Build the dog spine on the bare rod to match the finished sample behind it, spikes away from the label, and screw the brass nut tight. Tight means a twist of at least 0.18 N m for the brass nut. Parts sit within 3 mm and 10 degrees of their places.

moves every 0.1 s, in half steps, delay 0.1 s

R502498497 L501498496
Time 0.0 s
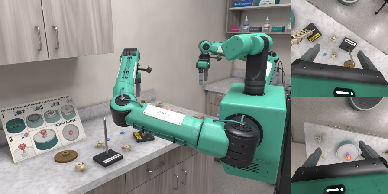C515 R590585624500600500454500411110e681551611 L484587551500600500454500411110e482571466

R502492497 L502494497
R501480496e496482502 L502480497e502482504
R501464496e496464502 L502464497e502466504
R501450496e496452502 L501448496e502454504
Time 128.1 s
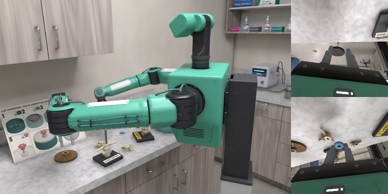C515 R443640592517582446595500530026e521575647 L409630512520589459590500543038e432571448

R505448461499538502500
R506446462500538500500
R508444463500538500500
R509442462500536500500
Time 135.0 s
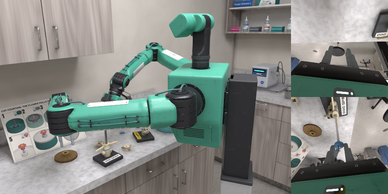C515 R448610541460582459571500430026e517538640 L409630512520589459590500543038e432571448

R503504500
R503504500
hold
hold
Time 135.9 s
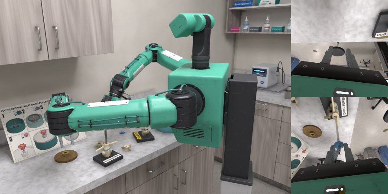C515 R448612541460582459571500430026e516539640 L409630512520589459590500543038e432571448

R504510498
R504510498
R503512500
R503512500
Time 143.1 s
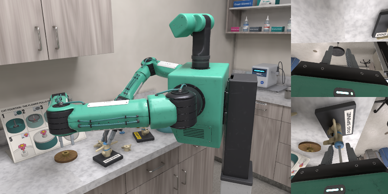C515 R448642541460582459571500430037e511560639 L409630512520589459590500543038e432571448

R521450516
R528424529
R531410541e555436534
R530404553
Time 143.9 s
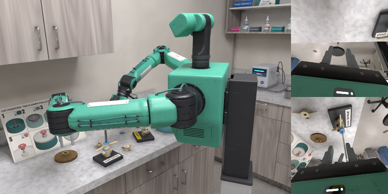C515 R458612559460582459571500429036e538541654 L409630512520589459590500543038e432571448

R525442597504504495500
R527454603505506494500e586502532
R530466606506506492500
R535478607505506494500
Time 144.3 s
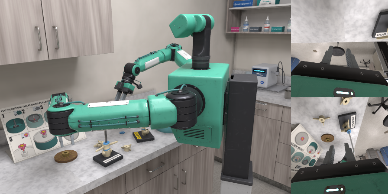C515 R463600580461584463568499427030e557541661 L409630513520589459590500543038e432571448

R542492607505506494500
R552498604505506494500e591528516
R558502599505506494500
R562502597
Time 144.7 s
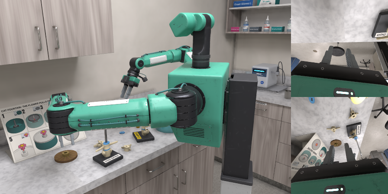C515 R472599602463587467565499424030e577548665 L409630513520589459590500543038e432571448

R565502597505504496500
R567502594504504495500
R565502590504504495500
R564504591
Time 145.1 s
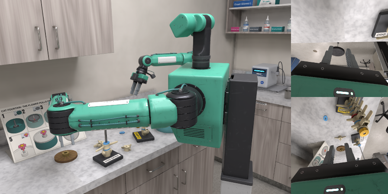C515 R486599622464588469563498422030e597557665 L409630513520589459590500543038e432571449

R567506591504504495500
R572508587504504495500
R579512578505504496500
R588518569505504496500
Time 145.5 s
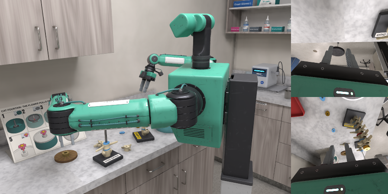C515 R500601641466590472561499421030e614566661 L409630513520589459590500543038e432571449

R594522561505506494500e570548468
R597528554
R598532549504504495500
R601534546504504495500e567548455
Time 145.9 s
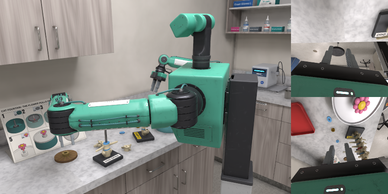C515 R517605653467591475559499419030e626574655 L409630513520589459590500543038e432571449

R601534542504504495500
R602536537504504495500
R603538533504504495500e558540443
R601540532504504495500
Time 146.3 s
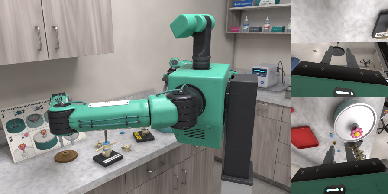C515 R541614663469593478556499417030e644586640 L409630513520589459590500543038e432572449

R600540530504504495500
R600542530504504495500e544526445
R601546529
R601548529502502497500
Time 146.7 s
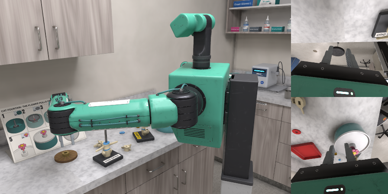C515 R562624670471594481554499416030e654593628 L409630513520589459590500543038e432572449

R602548527502502497500e534514448
R597550524502502497500
R592556517502502497500e525516454
R590560513
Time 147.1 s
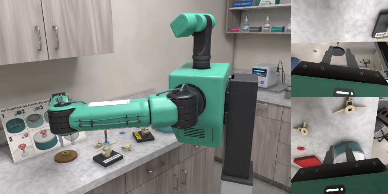C515 R583635676472594482553499415030e661596617 L409630513520589459590500543038e432572449

R590560510501502498500
R588558506502502497500e517512458
R579556502
R558544499
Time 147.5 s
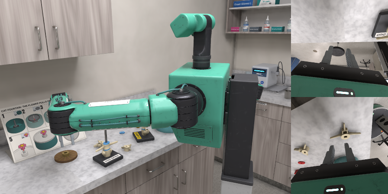C515 R601648678473595483552499414030e665598608 L409630513520589459590500543038e432571449

R538528499
R520512500
hold
hold
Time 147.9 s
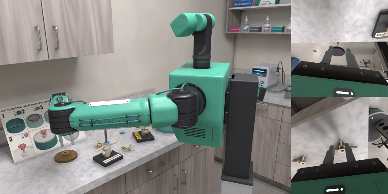C515 R608653679473595483552499414030e666598606 L409630513520589459590500543038e432571449

hold
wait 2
R499496494
hold
hold
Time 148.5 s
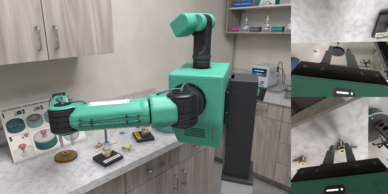C515 R608653678474595483552499414030e666598605 L409630513520589459590500543038e432571449

hold
R500500497502502501496
R500504497
R499508494
R499510494
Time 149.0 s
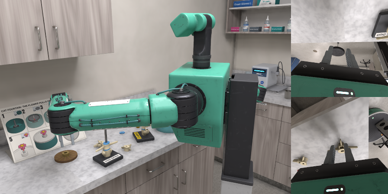C515 R608654678473595484551500414026e666599605 L409630513520589459590500543038e432571449

R499510494
R498508496
R498508496500500500496
R498510493
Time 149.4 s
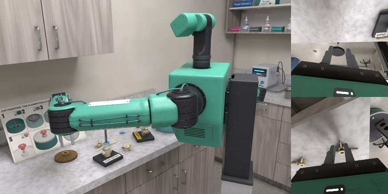C515 R607656678473595484551500414026e666599605 L409630513520589459590500543038e432571449

R498510493
R499508494e503492502
R498508496
R498510496500502500500e505486504
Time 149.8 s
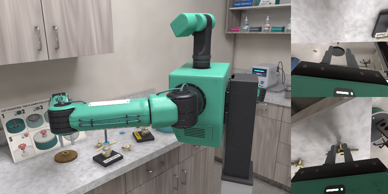C515 R607659677473595484551500414022e666599605 L409630513520589459590500543038e432572449

R498510496
R499508494503500500503e503490502
R499508494
R499508494500500500496
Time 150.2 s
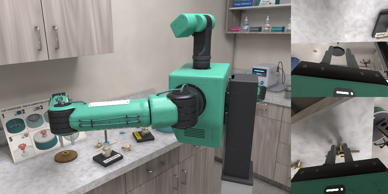C515 R606661677473595485550500414025e667597605 L409630513520589459590500543038e432572449

R498508496e498494506
R498510496
R498510496e501488506
R497508498502502501500e501486508
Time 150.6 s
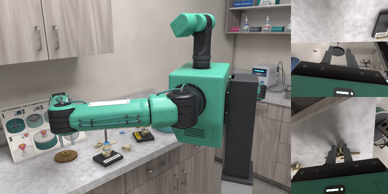C515 R606664676473595484550500414020e667596606 L409630513520589459590500543038e432571449

R500506497
hold
hold
hold
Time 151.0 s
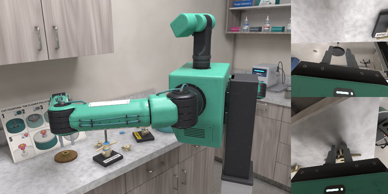C515 R605665676473595485549501413020e667594606 L409630513520589459590500543038e432571449

R501496498500500500480
hold
hold
hold
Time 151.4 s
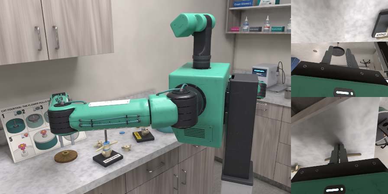C515 R605665676473595485549500413004e667594606 L409630513520589459590500543038e432571449

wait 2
R501480498
R499458502500498500500
R493426502500492500500
R482400504500486500500e499468522
